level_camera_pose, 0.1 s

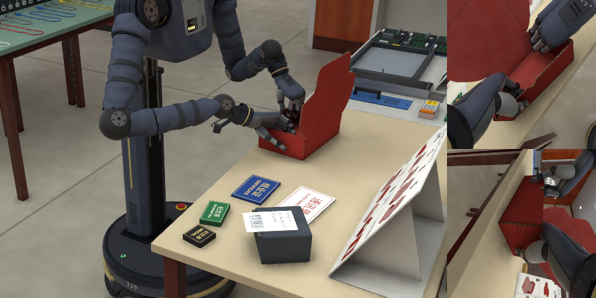R 191 791 1549, 64 62 -46, 63 -8 77, 11, tips 15 42 124, 20 68 124, 4 69 124, -13 67 121, -28 69 109. L 219 780 1736, 1 100 -1, -64 1 77, 0, tips 17 -38 124, 23 -52 125, 4 -48 124, -12 -45 121, -27 -49 109. Base. Camera 1624, 1 46 89, 100 -1 0
R548698637564562454563492577011t500500500i500500500m500500500r500500500l500500500 L555695684501600499436501577000t500500500i500500500m500500500r500500500l500500500 B500500500

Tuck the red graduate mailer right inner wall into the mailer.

R548701637565559453563493578000t500510497r500499500 L554696684500600500437500577000t500468484i496520490m500505498r501502499
